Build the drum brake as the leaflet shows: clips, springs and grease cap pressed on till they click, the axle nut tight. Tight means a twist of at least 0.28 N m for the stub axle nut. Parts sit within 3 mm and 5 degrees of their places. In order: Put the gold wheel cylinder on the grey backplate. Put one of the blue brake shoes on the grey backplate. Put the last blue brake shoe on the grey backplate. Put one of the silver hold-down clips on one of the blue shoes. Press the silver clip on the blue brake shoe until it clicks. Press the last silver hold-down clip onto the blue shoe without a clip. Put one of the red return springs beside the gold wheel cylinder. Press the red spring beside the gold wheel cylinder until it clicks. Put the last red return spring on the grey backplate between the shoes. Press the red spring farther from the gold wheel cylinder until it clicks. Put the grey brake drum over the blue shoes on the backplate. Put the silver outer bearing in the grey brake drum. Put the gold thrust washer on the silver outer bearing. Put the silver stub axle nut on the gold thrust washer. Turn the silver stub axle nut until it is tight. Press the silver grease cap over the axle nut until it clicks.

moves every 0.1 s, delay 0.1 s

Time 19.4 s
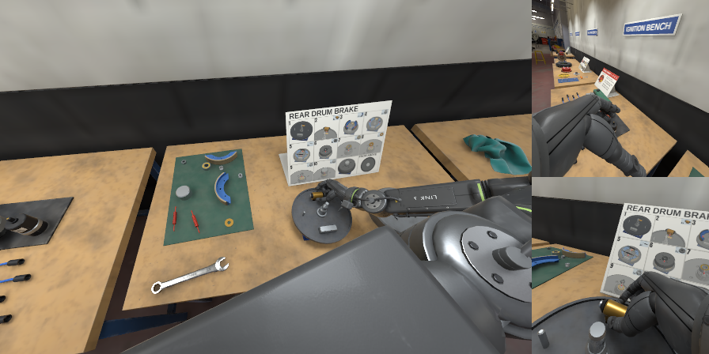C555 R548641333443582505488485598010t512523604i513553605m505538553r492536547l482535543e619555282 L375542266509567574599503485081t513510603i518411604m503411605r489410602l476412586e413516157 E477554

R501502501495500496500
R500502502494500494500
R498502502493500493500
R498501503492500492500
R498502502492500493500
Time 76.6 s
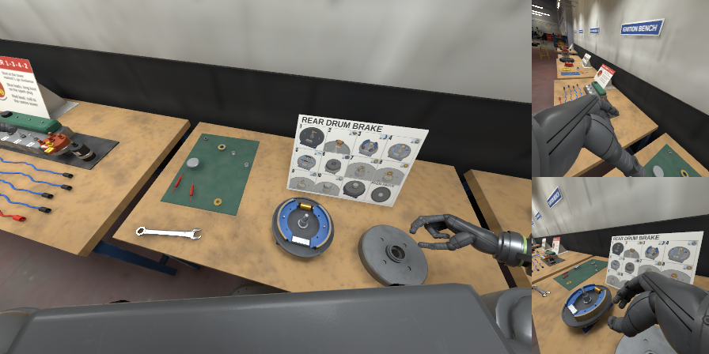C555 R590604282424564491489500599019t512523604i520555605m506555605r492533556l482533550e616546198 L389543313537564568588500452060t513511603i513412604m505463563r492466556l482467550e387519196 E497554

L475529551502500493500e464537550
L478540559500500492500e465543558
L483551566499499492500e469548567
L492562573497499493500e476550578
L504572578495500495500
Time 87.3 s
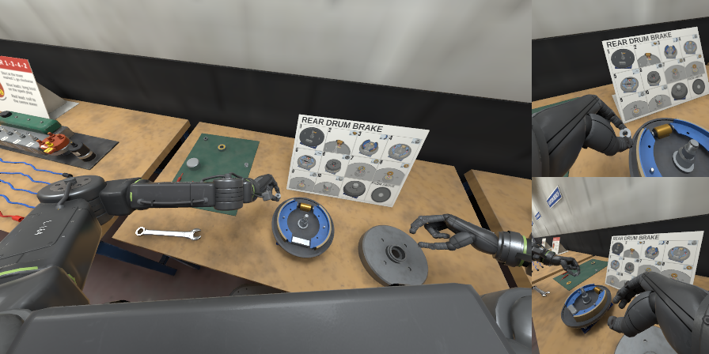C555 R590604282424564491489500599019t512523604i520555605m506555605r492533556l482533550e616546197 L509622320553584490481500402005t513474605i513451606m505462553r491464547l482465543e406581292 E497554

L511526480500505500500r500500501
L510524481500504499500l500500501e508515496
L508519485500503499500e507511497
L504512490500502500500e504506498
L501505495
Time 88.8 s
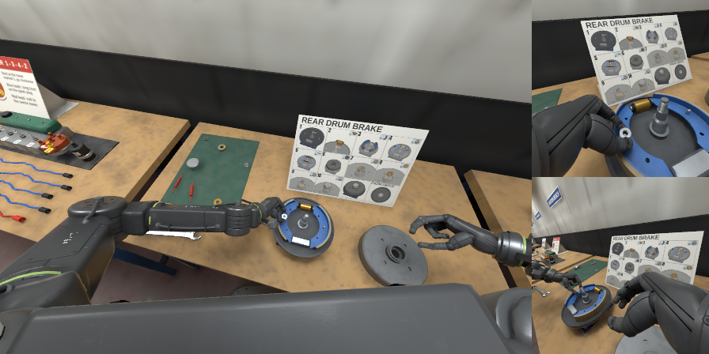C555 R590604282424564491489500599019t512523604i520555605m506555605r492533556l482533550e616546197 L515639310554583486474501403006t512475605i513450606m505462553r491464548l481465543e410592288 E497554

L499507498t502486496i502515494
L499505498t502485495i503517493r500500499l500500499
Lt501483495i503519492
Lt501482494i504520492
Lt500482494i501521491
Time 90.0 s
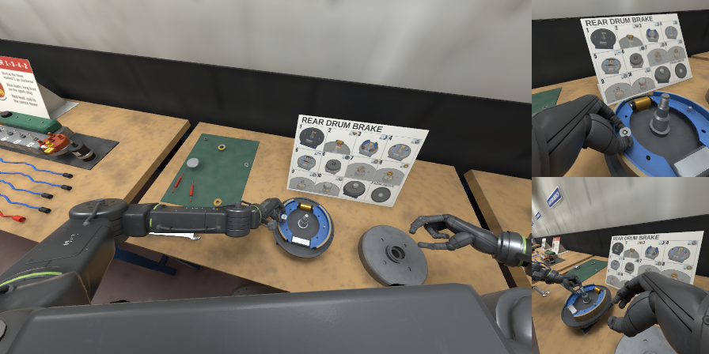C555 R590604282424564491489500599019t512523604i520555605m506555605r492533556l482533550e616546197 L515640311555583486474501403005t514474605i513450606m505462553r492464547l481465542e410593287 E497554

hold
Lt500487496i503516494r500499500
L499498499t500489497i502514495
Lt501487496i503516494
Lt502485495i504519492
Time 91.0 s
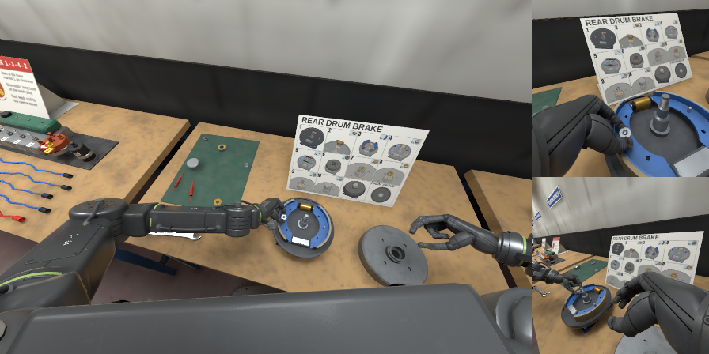C555 R590604282424564491489500599019t512523604i520555605m506555605r492533556l482533550e616546197 L515640310555583486474501403006t513474605i513450606m505462553r492464547l481465542e410593287 E497554

Lt499488497i502514495
Lt498487496i502516494
Lt499485496i503518493
Lt499483495i503520492
L500504498t499482494i503522490
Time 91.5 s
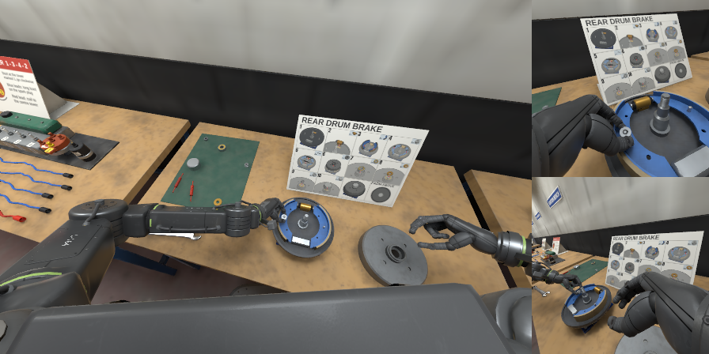C555 R590604282424564491489500599019t512523604i520555605m506555605r492533556l482533550e616546198 L515640311555583486474501403005t515474605i515450606m505462553r492464547l481465542e410593287 E497554

L501502499t498482494i501522490
L501499499e501498503
L499498499
L499497499
hold
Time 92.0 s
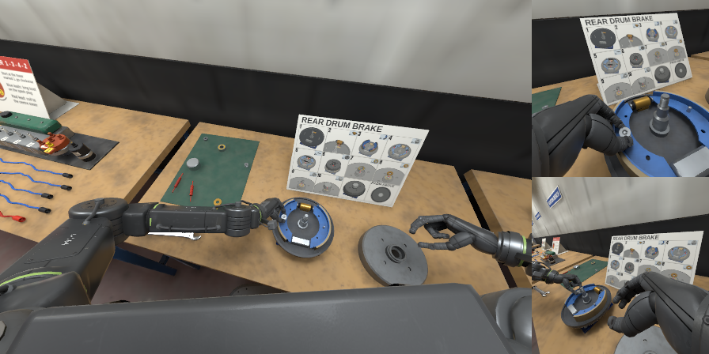C555 R590604282424564491489500599019t512523604i520555605m506555605r492533556l482533550e616546197 L515640310554583486474501403005t514474605i513450606m505462553r492464547l481465542e410592287 E497554

Lt501487496i503516494
Lt501492498i502512496
Li502513496
Lt501491498l501500501
hold
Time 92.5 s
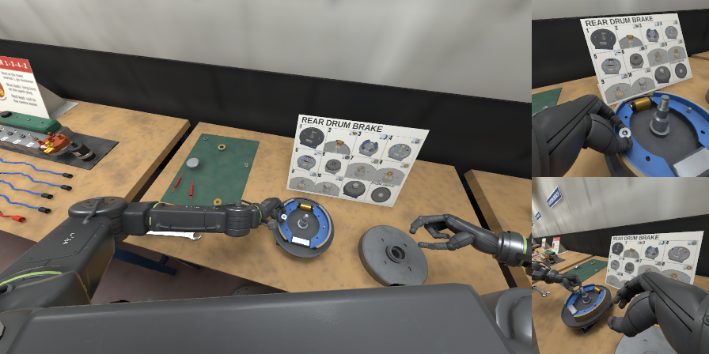C555 R590604282424564491489500599019t512523604i520555605m506555605r492533556l482533550e616546197 L515639310554583486474501403006t512475605i513450606m505462553r492464547l481465542e410592288 E497554

L499502498
L499505498
L499507498t501489497i502513495
L499508498t501488496i503515494
Lt500486496i503517493
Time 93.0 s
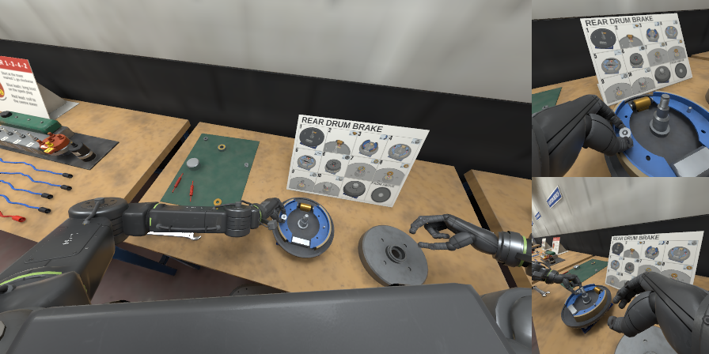C555 R590604282424564491489500599019t512523604i520555605m506555605r492533556l482533550e616546197 L515640310555583486474501403006t513474605i513450606m505462553r492463547l482465543e410592287 E497554

Lt499485496i503518493
Lt499483495i503520492
Lt500479493
Ll500500499
hold
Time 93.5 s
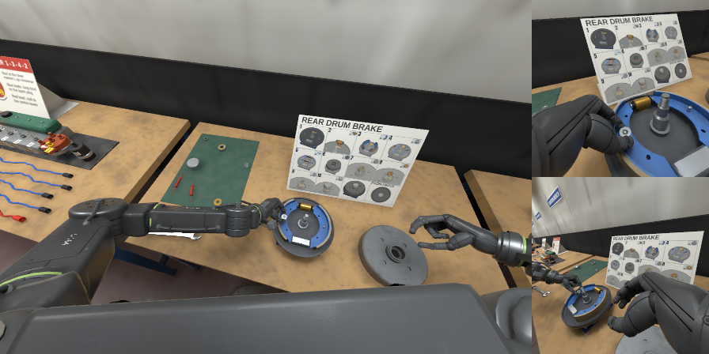C555 R590604282424564491489500599019t512523604i520555605m506555605r492533556l482533550e616546198 L515640311555583486474501403005t515474605i513450606m505462553r492463547l482465543e410592287 E497554

L500506499
L500503499
L500501499
L500498499
L500497499
hold
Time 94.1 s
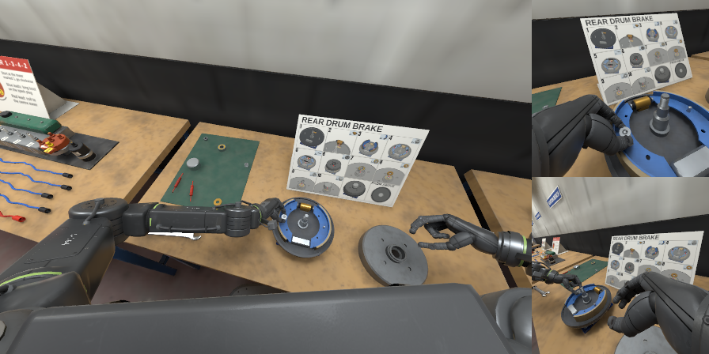C555 R590604282424564491489500599019t512523604i520555605m506555605r492533556l482533550e616546197 L515640310554583486474501403005t514473605i513450606m505462553r492463547l482465542e410592287 E497554

Lt502483494i503518493
L499498499t502488497i502513496
Lt502490497i502511496
Ll500500501
hold
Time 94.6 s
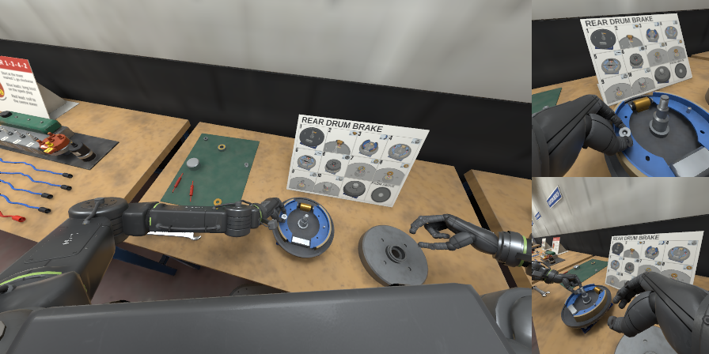C555 R590604282424564491489500599019t512523604i520555605m506555605r492533556l482533550e616546197 L515639310554583486474501403005t513474605i513449606m505462553r492463547l482465542e410592287 E497554

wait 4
L499498499
L499497499
hold
hold
hold
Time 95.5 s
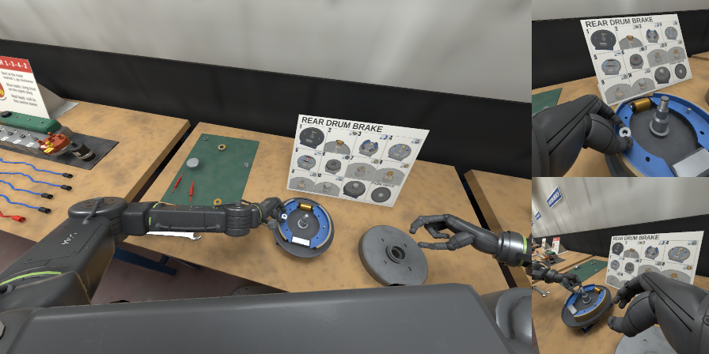C555 R590604282424564491489500599019t512523604i520555605m506555605r492533556l482533550e616546197 L515639310554583486474501403005t513474605i514450606m505462553r492463547l481465543e410592288 E497554

hold
Lt501494499i500506499
Lt499500500i500500501
Lt500501500i500499500
Lt500502500i500499499
Lt500502500i500498499
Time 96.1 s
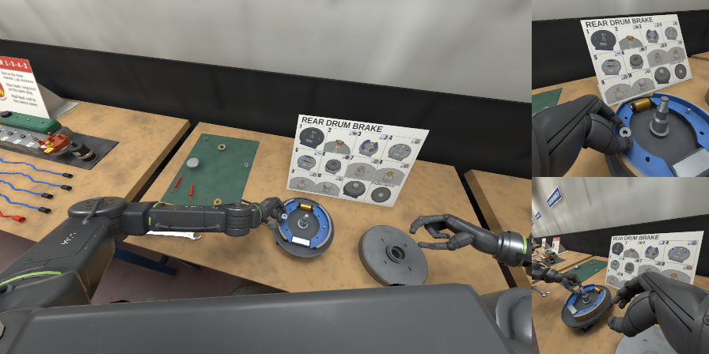C555 R590604282424564491489500599019t512523604i520555605m506555605r492533556l482533550e616546197 L515638310554583486474501403007t513475605i513448607m505462553r492463547l481465543e410592288 E497554

Lt500503500i500497500
Lt500504500i500494500m500501503r500502502l501501502
Lt500503499i500496499m500502504r500501503l500501503
Lt500501499i499498499m500500505r500502505l500502504
Lm500500505r500500504l500500503
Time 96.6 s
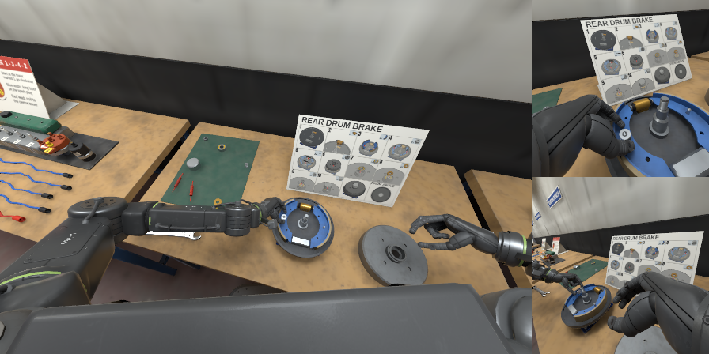C555 R590604282424564491489500599019t512523604i520555605m506555605r492533556l482533550e616546197 L515638310554583486474501403014t513479605i513443606m505464555r492465549l482466545e410592288 E497554

Lm500500505r500500502l500500502
Lm500500504r500500502
L499497499500500501500m500500502l500500501
L499492499501500503500r500500502
L500489499502500506500
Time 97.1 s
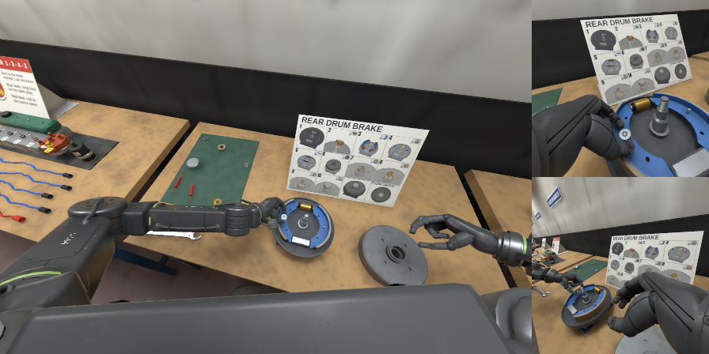C555 R590604282424564491489500599019t512523604i520555605m506555605r492533556l482533550e616546197 L515638310554583486474501403014t513479604i513442605m505464562r492465553l481466548e410592288 E497554

L500491499503500511500r500501502l501501502e512489516
L501493499504500515500r500501501
L501495498504500518500l501500501
L501496499504500518500
L501497499504500518500
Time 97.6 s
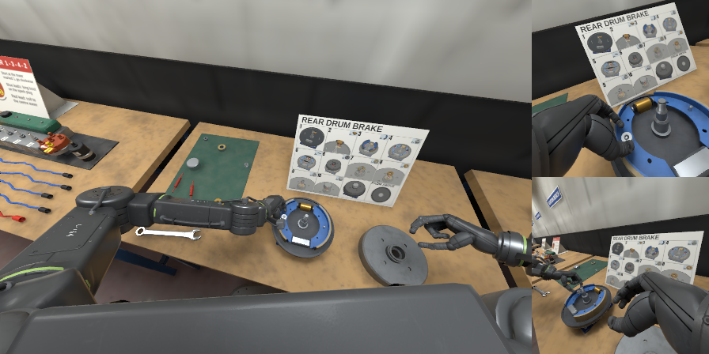C555 R590604282424564491489500599019t512523604i520555605m506555605r492533556l482533550e616546197 L515635310541591490474501403014t513479604i513442605m505464562r492466556l482467550e415588293 E497554

L500498499504500515500
L500498499l500501500
hold
hold
hold
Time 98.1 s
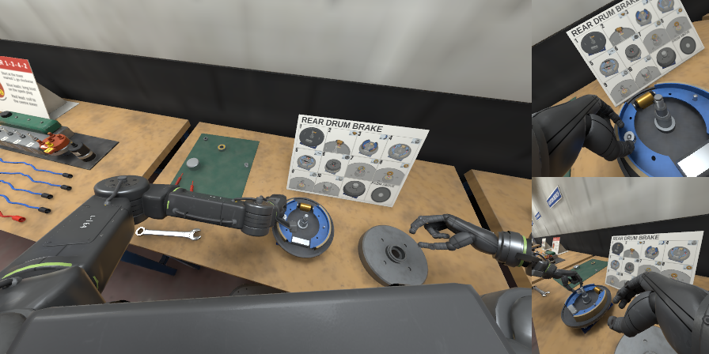C555 R590604282424564491489500599019t512523604i520555605m506555605r492533556l482533550e615546197 L514635310524597494474500403014t513479604i513442605m505464562r492466555l482467550e422586298 E497554

hold
Lt499496500i500504500
hold
Lt500496500i500505500
Lt500496500i500505500
Lt500496500i500505500
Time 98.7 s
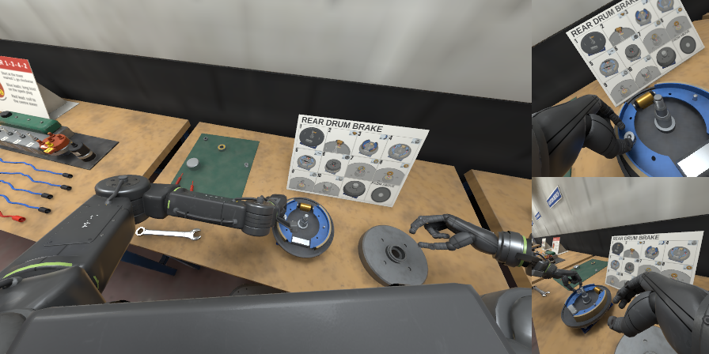C555 R590604282424564491489500599019t512523604i520555605m506555605r492533556l482533550e616546197 L514635310524597494474500403007t512475604i513447605m505464562r492466555l482468550e422586298 E497554

Lt500496500i501505500
Lt500496500i501505500
Lt500496500i501505500
Lt500496500i500505500
Lt500496500i500505499
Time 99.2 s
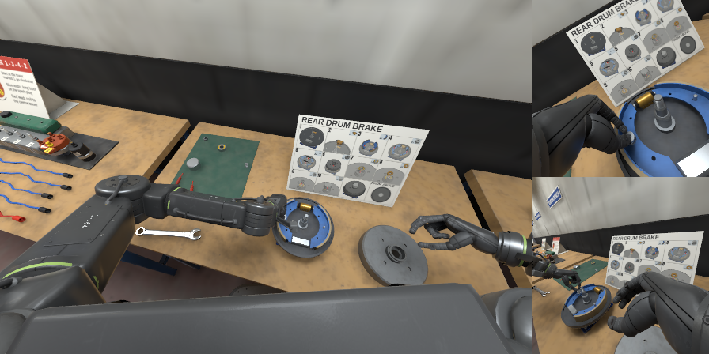C555 R590604282424564491489500599019t512523604i520555605m506555605r492533556l482533550e616546197 L514635310524597494474500403000t513469604i514454606m505464562r492466555l482468550e422586298 E497554

Lt500496500i500503499
Lt500496500
L499500499t501496498i501505498
L499501499t501490496i502512496m500500498r500500498l500500498
L499502499t502484493i504518492m500500497l501500498
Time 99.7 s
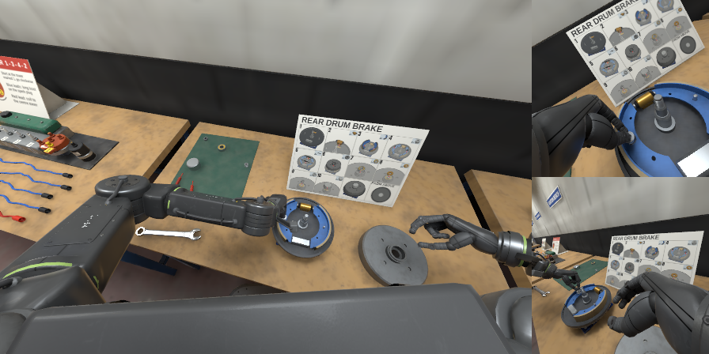C555 R590604282424564491489500599019t512523604i520555605m506555605r492533556l482533550e616546197 L514635310524597494474500403000t513466604i514457605m505464562r492466555l482468550e422586298 E497554

L499502499t502483493i504518492r500500497l501500498
L499502499m500500497l501500498
Lr500500498l500500498
Li503517492m500500497r500500498l500500498
Lr500500498l500500498
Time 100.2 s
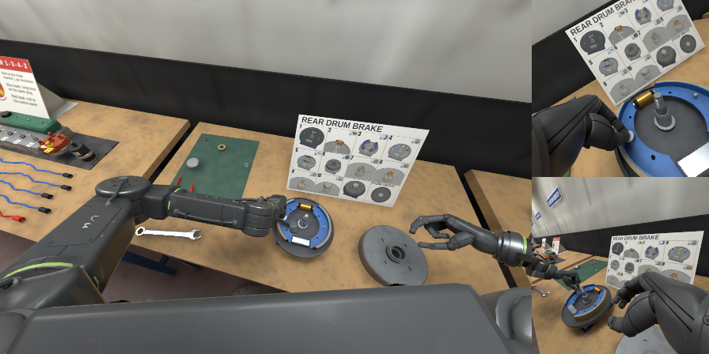C555 R590604282424564491489500599019t512523604i520555605m506555605r492533556l482533550e616546197 L514636310524597494474500403000t512466604i514459605m505464557r492467551l483467546e422587298 E497554

Lt503483493m500500497r500500498
Lt503482493r500500498l500499498
Lm500499498r500499498
hold
Lt503485494i502515493m500499499l500499499
Li502514494r499499499
Ll500499500
Lm500500501r500499500
Lt503490497i501509497
Lm500500502r500500501l500500501
Lt503491497i501507497r500500501
Lt502496499i500501500m500501503r500501503l500501503
Lt502497499i500499500m500501504r500501504l501501504
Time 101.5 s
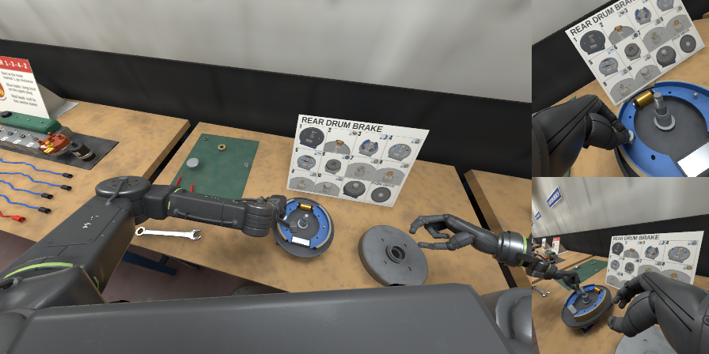C555 R590604282424564491489500599019t512523604i520555605m506555605r492533556l482533550e616546197 L514636310524597494474500403000t511466605i514459605m505462555r492465549l482465544e422587298 E497554

Lt502495499i500501500m500501505r500501504l501501504
Lt503483494i503514494m500500501r500500501l500500501
Lt503482494i503515494m500500498r500499498l500500498
Lr500500498
Lt503489496i502510496m500500497r500500498
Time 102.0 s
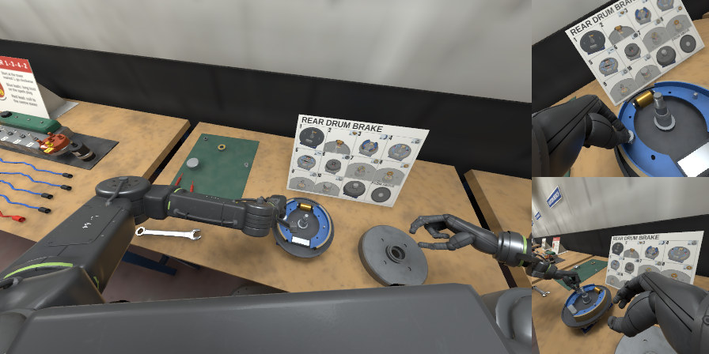C555 R590604282424564491489500599019t512523604i520555605m506555605r492533556l482533550e616546197 L514636310524597494474500403000t511465605i514459605m505463558r492466552l482466547e422587298 E497554

Lt503498500i500499501m500500501r499500500
Lt503497499i500499500m500500503r500500502l500500502
Lt503484494i502515494m500500502r500500501l500500501
Lt503479491i503520491m500499498r500499499l500499499
Lt503481492i503519491m500500497r500500498
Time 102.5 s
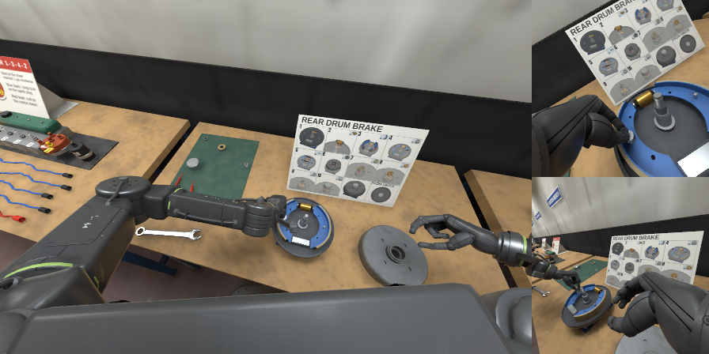C555 R590604282424564491489500599019t512523604i520555605m506555605r492533556l482533550e616546197 L514636310524597494474500403000t511464605i514457606m505464559r492466552l482467547e422587298 E497554

Lt503499500i499500500m500500498r500499498
Lm500500502r500500501l501501501
Lt506499500i499500500m500500504r500501503l501501503
Lt506493498i501506498r500501503
Lt506492498m500500501r500500501l500500501
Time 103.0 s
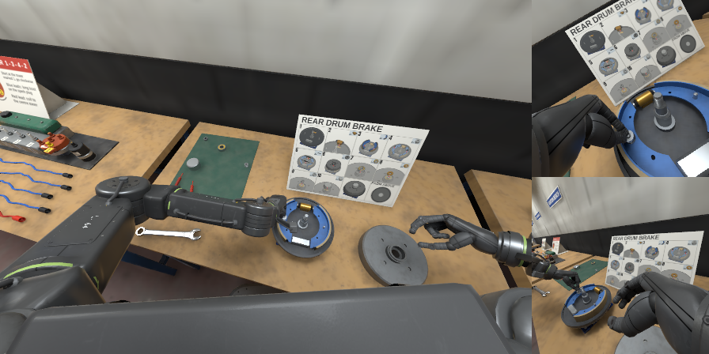C555 R590604282424564491489500599019t512523604i520555605m506555605r492533556l482533550e616546197 L514636310524597494474500403000t507464604i514459605m505463558r492466552l482467547e422587298 E497554

Lt505497500i500501500
Lt505500501i499497501m500500501r500500501
Lm500500502r500500502l500500501
hold
Lt506492498i501506498
Lt506490497i502509497m500500499r500500499l500500499
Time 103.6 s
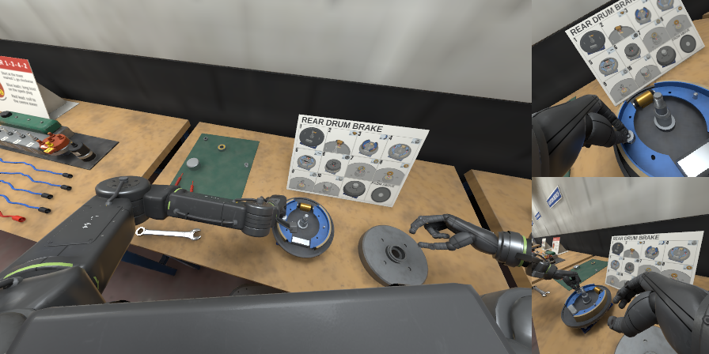C555 R590604282424564491489500599019t512523604i520555605m506555605r492533556l482533550e616546197 L514636310524597494474500403000t508464604i514458605m505463561r492466554l482467549e422587298 E497554

Lt506494498i501504498m500500498r500500498
Lt505500500i499498500m500500499r500500499
Lt506489496i501509496r500500501l500500501
Lt507482492i503517492m500500499r500500499l500500499
Lt506488495i501511495r500500499l501500499
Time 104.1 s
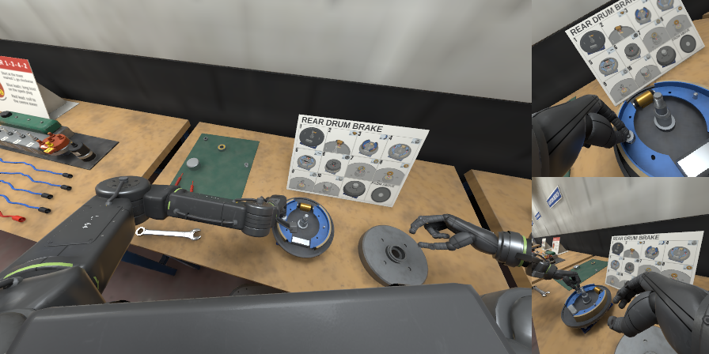C555 R590604282424564491489500599019t512523604i520555605m506555605r492533556l482533550e616546197 L514636310524597494474500403000t508461603i516461604m505463560r492466554l482467548e422587298 E497554

Lt505505500i499496500m500500501r500500501l501500501
Lt505519502i498480502m500500502l500501502
Lt505520502i498479502m500500503l500501502
Li498482502r500500501l500500501
Li498493500r500500501
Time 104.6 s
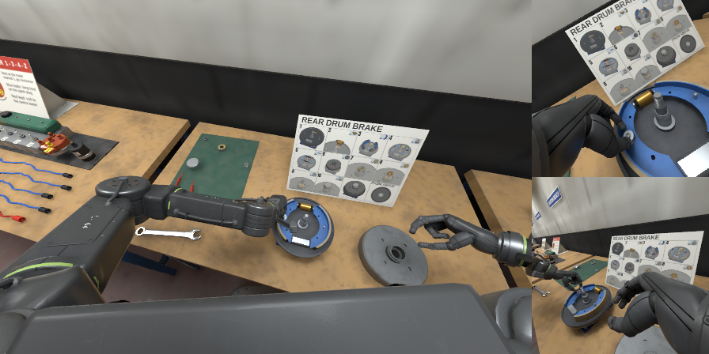C555 R590604282424564491489500599019t512523604i520555605m506555605r492533556l482533550e616546197 L514636310524597494474500403009t512476604i514445605m505463562r492466554l482468549e422587298 E497554

hold
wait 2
L500500499
L500501499
L500503499
L499505499
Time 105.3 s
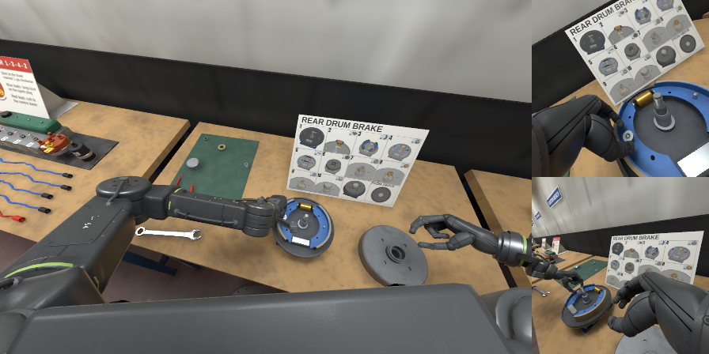C555 R590604282424564491489500599019t512523604i520555605m506555605r492533556l482533550e616546197 L515636310524597494474500403015t513480604i513441605m505463562r492466555l482467550e422587298 E497554

L499507499
L499508499
L499507499
L499505499e501499501
hold
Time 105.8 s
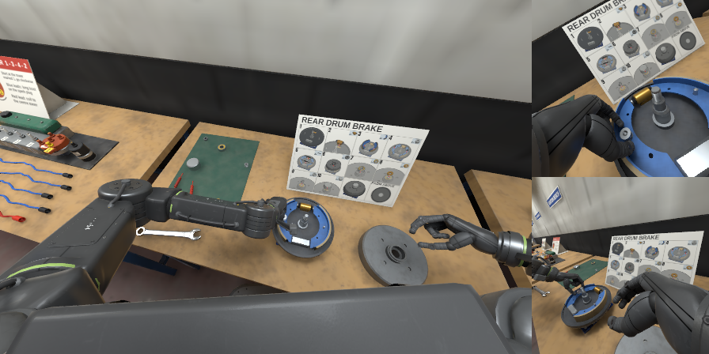C555 R590604282424564491489500599019t512523604i520555605m506555605r492533556l482533550e616546197 L515639310524597494474500403015t513480604i513441605m505463562r492466555l482467550e422588297 E497554

hold
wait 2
Lt500496500i500504500
Lt500495500
Li500504500
Lt500496500i500504500
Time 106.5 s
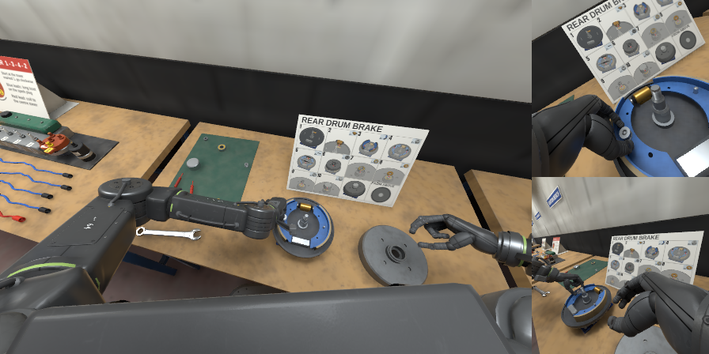C555 R590604282424564491489500599019t512523604i520555605m506555605r492533556l482533550e616546197 L515640310524597494474500403011t513477604i513444605m505463562r492466555l482467550e423588297 E497554

Lt500497500i500504500
Lt500499500i501504500
Lt500502500i501505500
L499500500t500497499i500503499
Lt501489497i501508497m500500498r500500499l500500499
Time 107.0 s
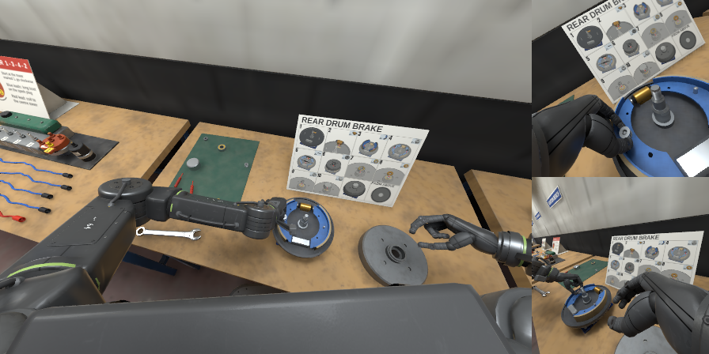C555 R590604282424564491489500599019t512523604i520555605m506555605r492533556l482533550e616546197 L515640311524597494474500403007t513476605i513448606m505463562r492466555l482467550e423588297 E497554

Lt502482494i502513494m500500497r500500497l500500498
Lt502481494i503515494
Lm500500497r500500498l501500498
Lr500500498l501499498
Lt502483494m500500497r500500498
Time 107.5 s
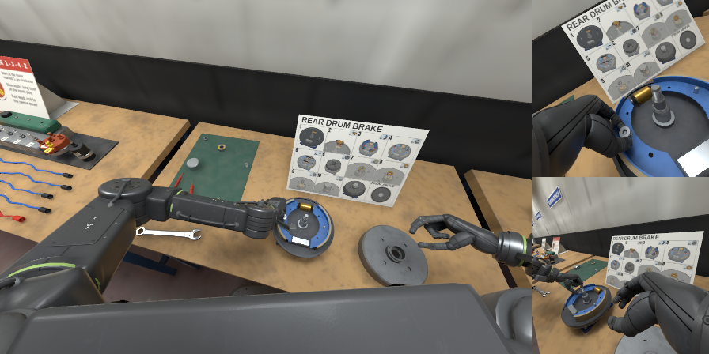C555 R590604282424564491489500599019t512523604i520555605m506555605r492533556l482533550e616546197 L515640311524597494474500403004t513473604i514450605m505463559r492466553l482467548e423588297 E497554

Lr500500498l500500498
hold
Lm500500498r500500498l500500498
hold
hold
Lt503483494m500500498r500499498l500499499
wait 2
L499498499
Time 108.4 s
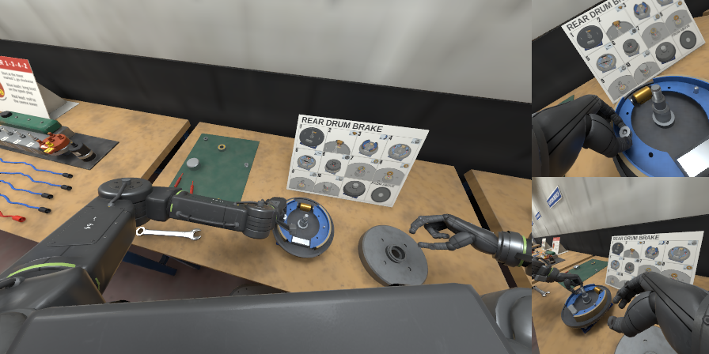C555 R590604282424564491489500599019t512523604i520555605m506555605r492533556l482533550e616546197 L515640311524597494474500403004t513473604i515450605m506463553r492465548l482466543e423588297 E497554

L499496499t503483494m500499499r499499499l500499499
L499495499
L500494499
L500493499
L500492499
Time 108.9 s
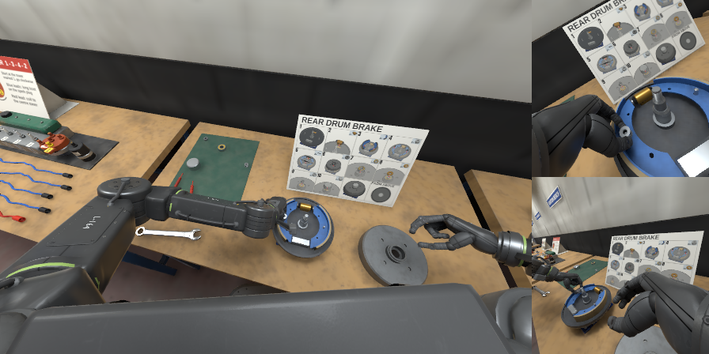C555 R590604282424564491489500599019t512523604i520555605m506555605r492533556l482533550e616546197 L514639311524597494474500403005t513473604i515450605m506462552r491464547l482464542e422587297 E497554

L499492499
L499493499
L499495499
L499496499
hold
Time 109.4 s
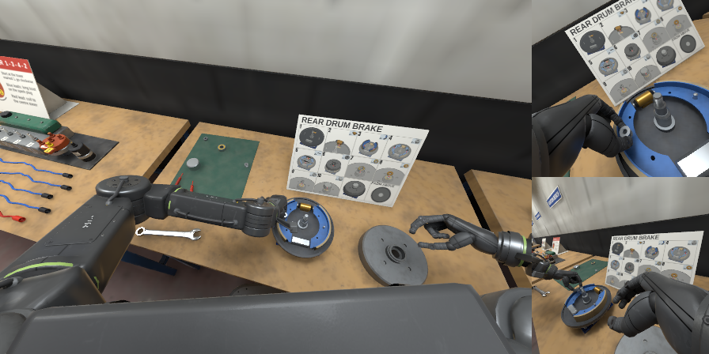C555 R590604282424564491489500599019t512523604i520555605m506555605r492533556l482533550e616546197 L515636311524597494474500403005t514473604i515449605m506462552r491464547l482464542e422586298 E497554

hold
hold
Lt504483494i501515494r500499500
hold
hold
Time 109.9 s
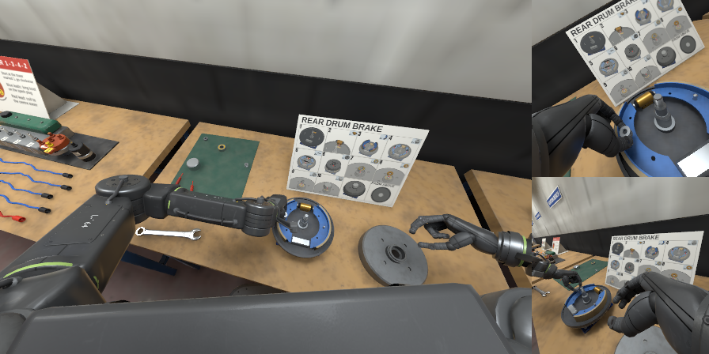C555 R590604282424564491489500599019t512523604i520555605m506555605r492533556l482533550e616546197 L515635311524597494474500403005t515473604i514450605m506462552r491464547l482464542e422586298 E497554

L499505499500500501500
L499509499t500483494
L499512499
L498511499
L498510499
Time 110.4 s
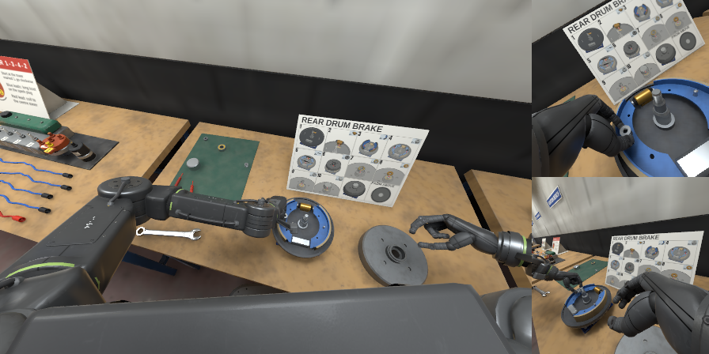C555 R590604282424564491489500599019t512523604i520555605m506555605r492533556l482533550e616546197 L515638311523597494474500403005t517473604i513450605m506462552r491464547l482464542e423587298 E497554

L499510499t499483494
hold
hold
hold
Lt498484494
hold
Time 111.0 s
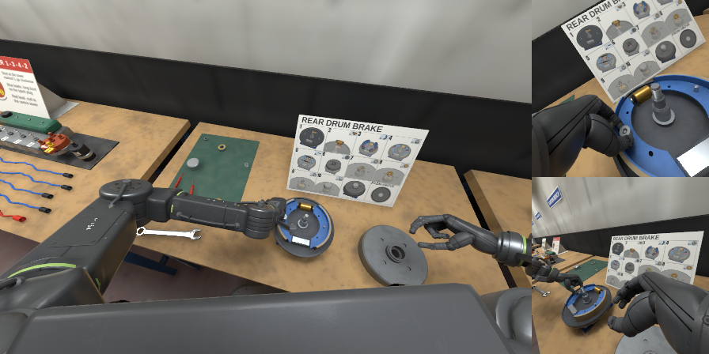C555 R590604282424564491489500599019t512523604i520555605m506555605r492533556l482533550e616546198 L515640311523597494474500403005t516473604i513450605m506462552r491464547l482464542e423588297 E497554

hold
L499501499
L499498499
L499497499
hold
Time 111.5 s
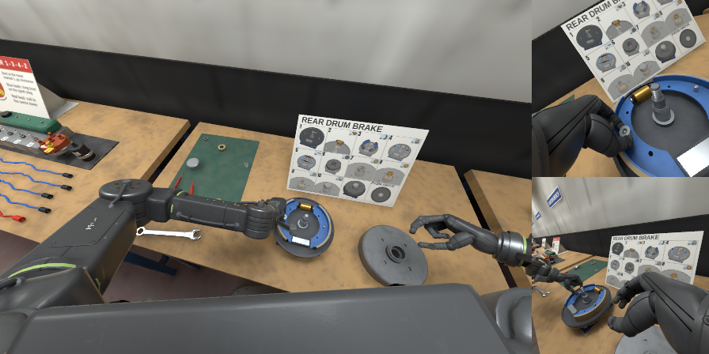C555 R590604282424564491489500599019t512523604i520555605m506555605r492533556l482533550e616546197 L514640310523597494474500403005t515473604i513449605m506462552r491464547l482464542e423588297 E497554

hold
hold
hold
hold
hold
L499498499t499484494
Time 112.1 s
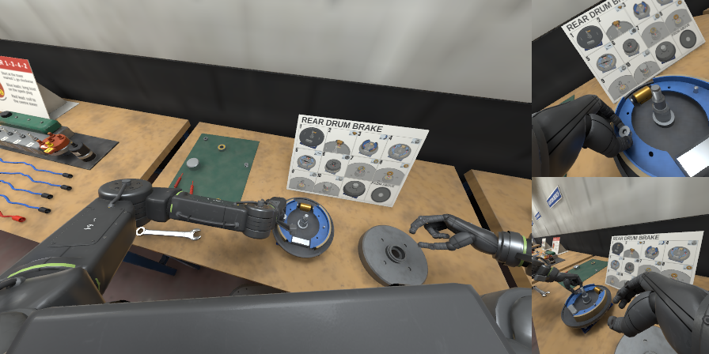C555 R590604282424564491489500599019t512523604i520555605m506555605r492533556l482533550e616546197 L514639310523597494474500403005t514473604i513449605m506462552r491464547l482464542e422588297 E497554

hold
hold
hold
hold
hold
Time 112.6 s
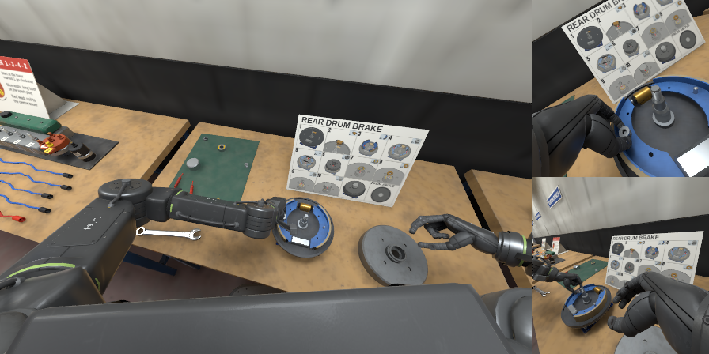C555 R590604282424564491489500599019t512523604i520555605m506555605r492533556l482533550e615546197 L514639310523597494474500403005t512473604i513449605m506462552r491464547l482464542e422588297 E497554

L499500500t500492498i501508498
L499501499t501500500i500501500
L499502499t500501500i500499500
L499501499t500501500i500499500
L500499500t500502500i500498500e501498502
